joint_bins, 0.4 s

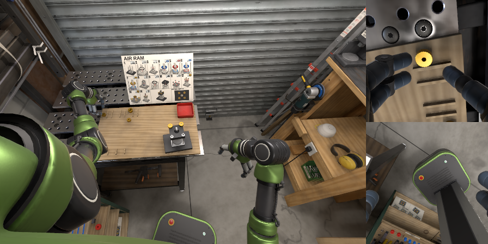R joints -12 -7 135 29 -98 143, 400 -102 188, 0 -1 -100, -50 -87 1, 110, tips 0 -64 146, 12 63 147, -12 63 147. L joints 48 37 54 30 -62 129, 552 673 69, 0 0 -100, 100 8 0, 34, tips 0 26 145, 12 -25 147, -12 -25 147. Torso joints 816. Base. Camera 102 23 859, 53 16 -83, 29 -96 0

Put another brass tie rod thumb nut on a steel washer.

128 128 128 128 128 128 222 128 128 128 128 128 128 128 128 128 127 125 120 125 143 135 68 128 128 128 128 128 128 128 128 128 128 128 128 128
